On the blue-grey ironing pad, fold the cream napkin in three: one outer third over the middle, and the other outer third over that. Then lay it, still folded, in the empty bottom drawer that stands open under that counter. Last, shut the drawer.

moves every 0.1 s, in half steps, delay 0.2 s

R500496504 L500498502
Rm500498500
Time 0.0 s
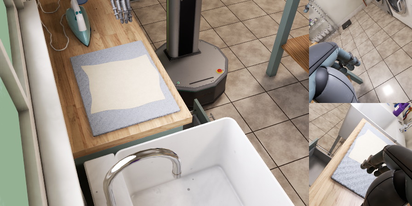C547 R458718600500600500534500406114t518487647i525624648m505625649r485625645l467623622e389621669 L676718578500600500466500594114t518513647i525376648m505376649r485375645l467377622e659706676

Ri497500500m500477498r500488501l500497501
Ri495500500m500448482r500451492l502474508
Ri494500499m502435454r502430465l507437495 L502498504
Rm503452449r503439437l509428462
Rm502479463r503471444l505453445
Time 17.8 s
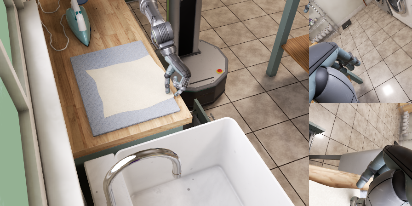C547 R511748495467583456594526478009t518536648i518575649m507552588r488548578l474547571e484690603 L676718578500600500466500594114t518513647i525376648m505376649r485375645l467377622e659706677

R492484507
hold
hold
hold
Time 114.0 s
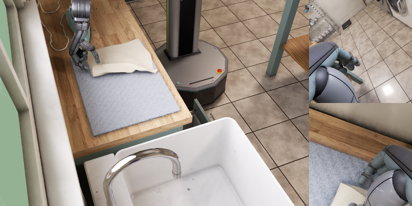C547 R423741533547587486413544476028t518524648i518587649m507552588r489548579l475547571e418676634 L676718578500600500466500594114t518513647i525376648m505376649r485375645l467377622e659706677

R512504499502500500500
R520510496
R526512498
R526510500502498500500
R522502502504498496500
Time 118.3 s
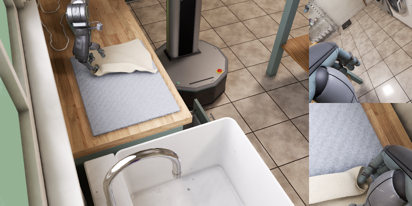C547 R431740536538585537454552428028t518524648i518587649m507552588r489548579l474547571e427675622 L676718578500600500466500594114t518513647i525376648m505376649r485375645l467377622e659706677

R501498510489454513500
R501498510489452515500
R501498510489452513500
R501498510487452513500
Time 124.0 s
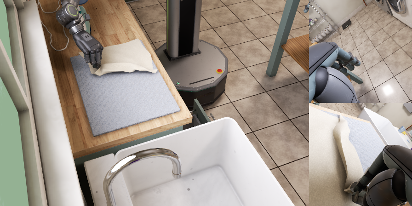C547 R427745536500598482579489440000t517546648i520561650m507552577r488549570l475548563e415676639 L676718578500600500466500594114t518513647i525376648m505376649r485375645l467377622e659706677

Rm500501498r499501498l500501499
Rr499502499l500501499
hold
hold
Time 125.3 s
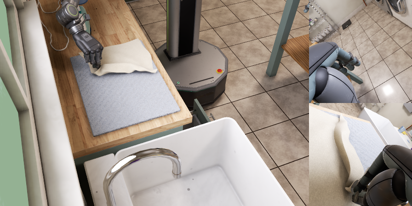C547 R427745536500598482579489440000t517546648i520560649m507554574r488551567l474550561e415676639 L676718578500600500466500594114t518513647i525376648m505376649r485375645l467377622e659706677

R491476509510534499500
R490480507510540497500
R494484506508542497500
R494486504506546496500
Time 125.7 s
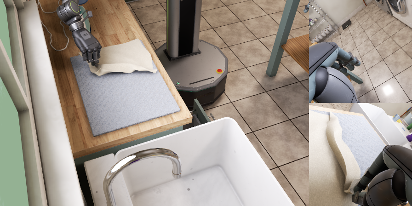C547 R426742537498599488569493428000t517546648i520561649m507554574r488551567l474550561e413674642 L676718578500600500466500594114t518513647i525376648m505376649r485375645l467377622e659706677

R494488504506546496500
R494486504506546496500
R492488505506546496500
R492488505506546496500
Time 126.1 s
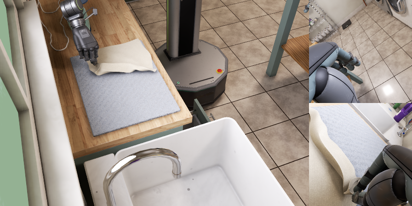C547 R424741537498600493549495413000t517546648i520561649m507554574r488551567l474550561e410673645 L676718578500600500466500594114t518513647i525376648m505376649r485375645l467377622e659706677

R492488505506548496500
R494488506508548495500
R494488506508544497500
R496490504504532498500
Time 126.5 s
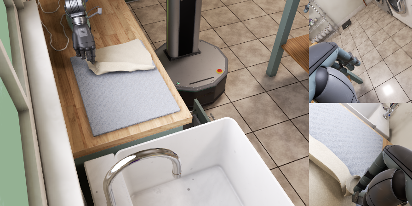C547 R423740538499600497526497403000t517546648i520561649m507554574r488551567l474550561e408672648 L676718578500600500466500594114t518513647i525376648m505376649r485375645l467377622e659706677

R498492502
R498494502500508500500
R500496502
hold
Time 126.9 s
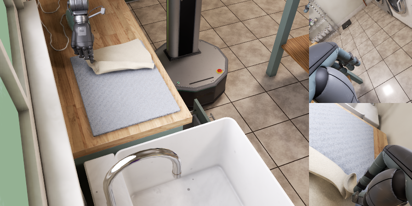C547 R422739538500600499509499400000t517546648i520561649m507554574r488551567l474550561e408672648 L676718578500600500466500594114t518513647i525376648m505376649r485375645l467377622e659706677

hold
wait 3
R496494502502512498500
R492494503504522496500
R488492501506532494500
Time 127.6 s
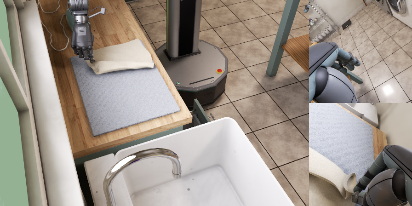C547 R422738538500600499509499400000t517546648i520561649m507554574r488551567l474550561e408672648 L676718578500600500466500594114t518513647i525376648m505376649r485375645l467377622e659706677

R486492501506534494500
R486490499506536494500
R484490499506536494500
R484492501506536494500
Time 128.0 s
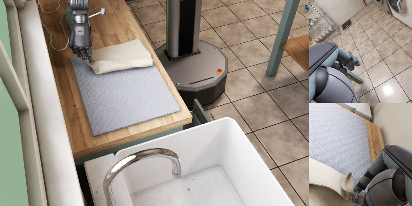C547 R421738538503600502495502400000t517546648i520561649m507554574r488551567l474550561e408672648 L676718578500600500466500594114t518513647i525376648m505376649r485375645l467377622e659706677

R484492503506538494500
R484492503506536494500
R484492503503536492500
R486494503503536492500
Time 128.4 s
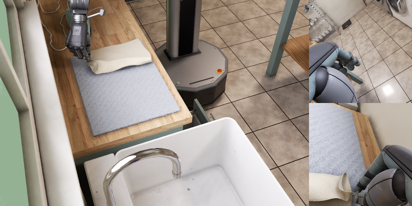C547 R418737538508600504476506403000t517546648i520561649m507554574r488551567l474550561e408671647 L676718578500600500466500594114t518513647i525376648m505376649r485375645l467377622e659706677

R486494503503536490500
R486494505503536490500
R486494505503536490500
R484494505501536490500
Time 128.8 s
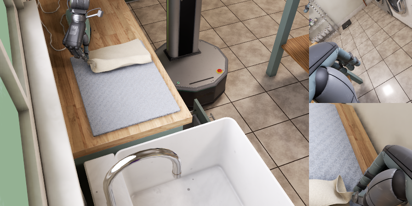C547 R416737538513599504458509410000t517546649i520561649m507554574r488551567l474550561e409671646 L676718578500600500466500594114t518513647i525376648m505376649r485375645l467377622e659706677

R484494505501536490500
R484494505503536490500
R486494505503534492500
R490496505502524494500
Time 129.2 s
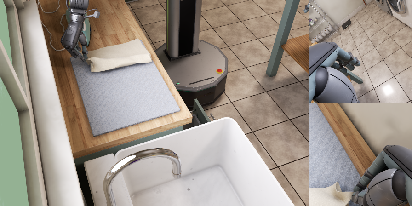C547 R414736538520598502442513420000t518546649i520561649m507554574r488551567l474550561e409670645 L676718578500600500466500594114t518513647i525376648m505376649r485375645l467377622e659706677

hold
hold
R500496504500502500500
R500496504
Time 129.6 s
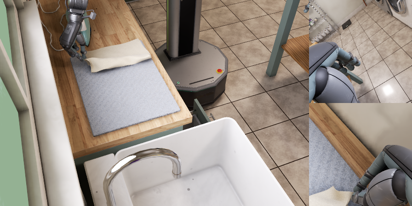C547 R412736539524597500431517430000t518546649i520561649m507554574r488551567l474550561e409670644 L676718578500600500466500594114t518513647i525376648m505376649r485375645l467377622e659706677

hold
R502496502
R504494496
R507492489498500498500
R513488481496502498500
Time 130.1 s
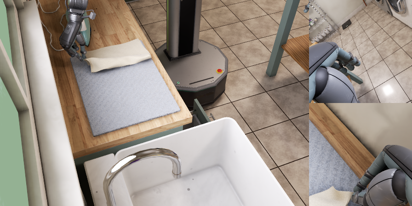C547 R412736539524597500430517430000t518546649i520561649m507554574r488551567l474550561e409670644 L676718578500600500466500594114t518513647i525376648m505376649r485375645l467377622e659706677

R516486475494502496500
R518484473492502499500
R516486471492500499500
R516488471492500499500
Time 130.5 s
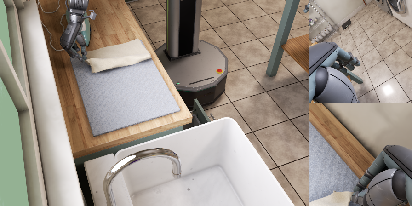C547 R414734535525597498430517430000t518546649i520561649m507554574r488551567l474550561e410671642 L676718578500600500466500594114t518513647i525376648m505376649r485375645l467377622e659706677

R518488471492500497500
R518490471490502497500
R518492471488502497500
R518494471488502499500
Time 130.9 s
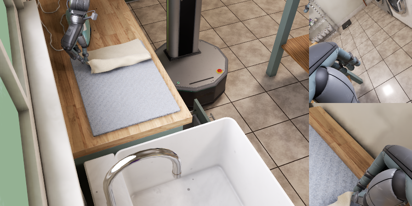C547 R416733530527596494430515430000t518546649i520561649m507554574r488551567l474550561e412672640 L676718578500600500466500594114t518513647i525376648m505376649r485375645l467377622e659706677

R518498471488502499500
R520500470488502499500
R520500468488502499500
R520500470488500497500
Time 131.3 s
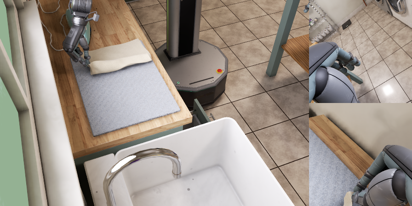C547 R419733525528595487430511430000t518546649i520561649m507554574r488551567l474550561e415674637 L676718578500600500466500594114t518513647i525376648m505376649r485375645l467377622e659706677

R518500473488500497500
R513500481
hold
hold
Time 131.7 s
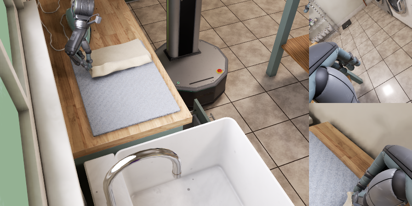C547 R422733519529594482430508429000t518546649i520561649m507554574r488551567l474550561e418676635 L676718578500600500466500594114t518513647i525376648m505376649r485375645l467377622e659706677

hold
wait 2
R506498494500498504500
R509500485502496506500
R512500475503496508500
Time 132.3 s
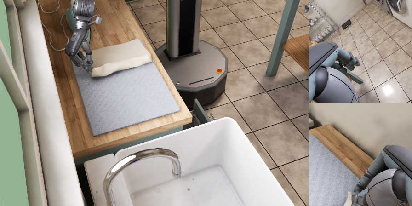C547 R422733518529594480430507429000t518546649i520561649m507554574r488551567l474550561e419677635 L676718578500600500466500594114t518513647i525376648m505376649r485375645l467377622e659706677

R514502471503494510500
R516502467503494510500
R516504469503494510500
R516508469503494510500
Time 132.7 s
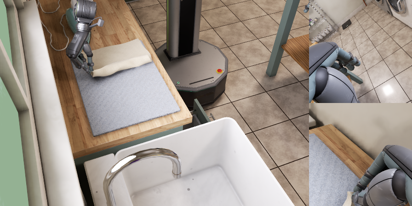C547 R424734515526595482431506428000t518546649i520561649m507554574r488551567l474550561e422678631 L676718578500600500466500594114t518513647i525376648m505376649r485375645l467377622e659706677

R514510471501494510500
R514512471501494510500
R516514473501496510500
R514514475501496510500
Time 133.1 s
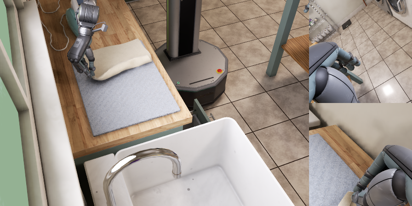C547 R425736510522596485433503426000t518546649i520561649m507554574r488551567l474550561e428680625 L676718578500600500466500594114t518513647i525376648m505376649r485375645l467377622e659706677

R514512477503496510500
R511508485
hold
hold
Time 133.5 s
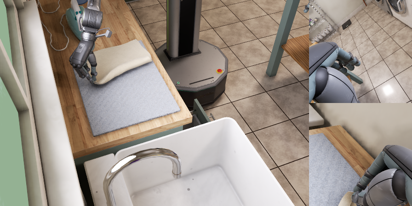C547 R427739505518597486435501424000t518546649i520561649m507554574r488551567l474550561e434681620 L676718578500600500466500594114t518513647i525376648m505376649r485375645l467377622e659706677

R502496502
hold
hold
R501492512502506498500
R500486522504512496500
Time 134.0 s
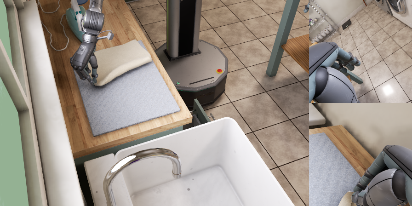C547 R428739504516598487436500423000t518546649i520561649m507554574r488551567l474550561e436681618 L676718578500600500466500594114t518513647i525376648m505376649r485375645l467377622e659706677

R496480532507520491500
R495478537509522489500
R493478541511524487500
R493478541513526487500
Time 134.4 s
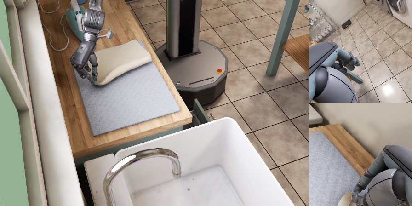C547 R428738506517598488432503427000t518546649i520561649m507554574r488551567l474550561e435681620 L676718578500600500466500594114t518513647i525376648m505376649r485375645l467377622e659706677

R491480543513526487500
R491480543513524487500
R489486545511522489500
R487488545509518491500
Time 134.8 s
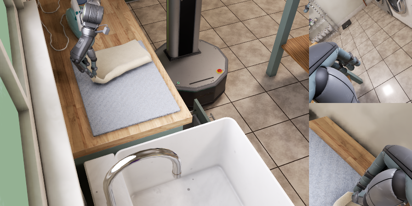C547 R427735512523597491423512437000t518546649i520561649m507554574r488551567l474550561e431679621 L676718578500600500466500594114t518513647i525376648m505376649r485375645l467377622e659706677

R485494545509514491500
R485496543509512491500
R483498543509512491500
R483500543510512493500
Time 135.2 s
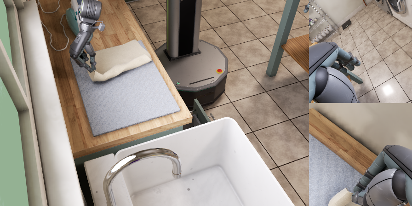C547 R425734519527596493418519447000t518546649i520561649m507554574r488551567l474550561e427678624 L676718578500600500466500594114t518513647i525376648m505376649r485375645l467377622e659706677

R485500541508512493500
R485500537508510495500
R490498527
hold
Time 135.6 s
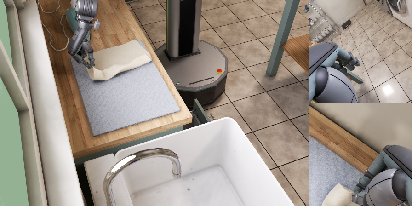C547 R423734525530595496415525453000t518546649i520561649m507554574r488551567l474550561e423676628 L676718578500600500466500594114t518513647i525376648m505376649r485375645l467377622e659706677

hold
hold
hold
hold
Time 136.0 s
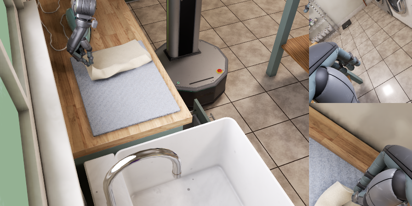C547 R421734528532595497414527456000t518546649i520561649m507554574r488551567l474550561e421675629 L676718578500600500466500594114t518513647i525376648m505376649r485375645l467377622e659706677

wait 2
R500498504500500498500
R497502510500502496500
R492508521500504494500
R486512527500504494500
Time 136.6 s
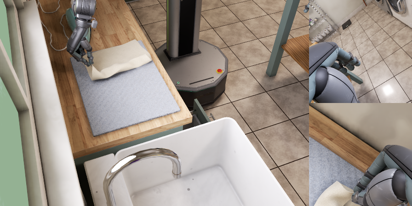C547 R421734528532595497414528456000t518546649i520561649m507554574r488551567l474550561e421675629 L676718578500600500466500594114t518513647i525376648m505376649r485375645l467377622e659706677

R484514531499504492500
R484514531499504492500
R484516533499506492500
R486516531499506490500
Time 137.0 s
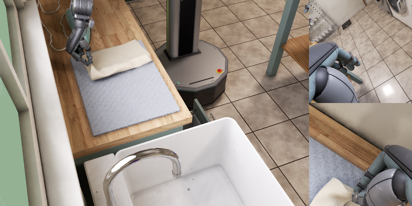C547 R419737532535593496415531458000t518546649i520561649m507554574r488551567l474550561e419675632 L676718578500600500466500594114t518513647i525376648m505376649r485375645l467377622e659706677

R484518531499504490500
R484518531497504488500
R484518531497504488500
R484518531495504486500
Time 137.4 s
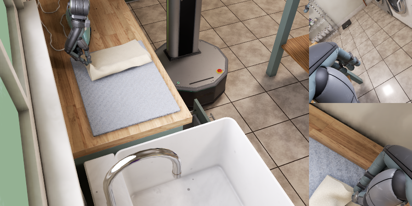C547 R417740536540592495415535460000t518546649i520561649m507554574r488551567l474550561e416674636 L676718578500600500466500594114t518513647i525376648m505376649r485375645l467377622e659706677

R486516527495504488500
R490510521
hold
hold
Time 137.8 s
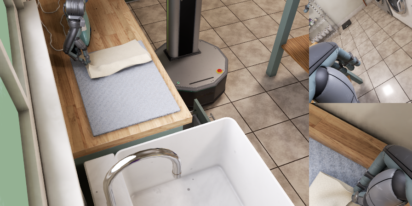C547 R415743540546589492417540461000t518546649i520561649m507554574r488551567l474550561e412673641 L676718578500600500466500594114t518513647i525376648m505376649r485375645l467377622e659706677

R500498504500500498500
hold
hold
hold
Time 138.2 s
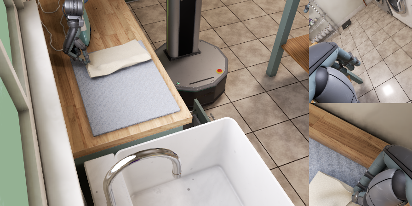C547 R414743541547588491417541461000t518546649i520561649m507554574r488551567l474550561e411673643 L676718578500600500466500594114t518513647i525376648m505376649r485375645l467377622e659706677

R504486504500500502500
R508476503500500504500
R512462501500500506500
R514454501500498506500
R514446501501498508500
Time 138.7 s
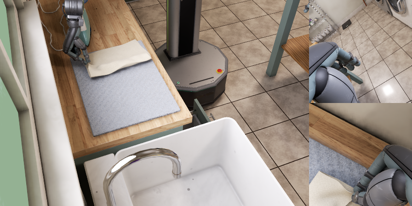C547 R415742541547588491417540462000t518546649i520561649m507554574r488551567l474550561e411673643 L676718578500600500466500594114t518513647i525376648m505376649r485375645l467377622e659706677

R516444501499498508500
R518442497499498508500
R518444495499498508500
R521446488501498508500
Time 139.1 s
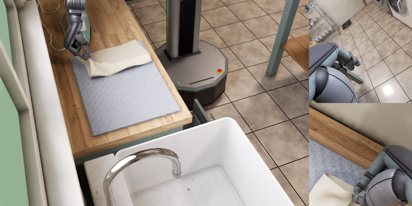C547 R417735541543590492416537461000t518546649i520561649m507554574r488551567l474550561e409669643 L676718578500600500466500594114t518513647i525376648m505376649r485375645l467377622e659706677

R523448482501498510500
R524450478499500510500
R526452474499500510500
R524454472499500510500
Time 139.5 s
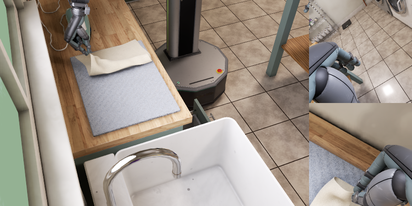C547 R419727539539592492414533460000t518546649i520561649m507554574r488551567l474550561e409666641 L676718578500600500466500594114t518513647i525376648m505376649r485375645l467377622e659706677

R526456472499498510500
R522458474499498510500
R522464478499498508500
R515474487
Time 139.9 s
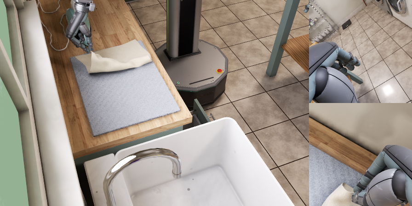C547 R422720534534594491413528460000t518546649i520561649m507554574r488551567l474550561e411666636 L676718578500600500466500594114t518513647i525376648m505376649r485375645l467377622e659706677

R510484493
hold
R502494502
hold
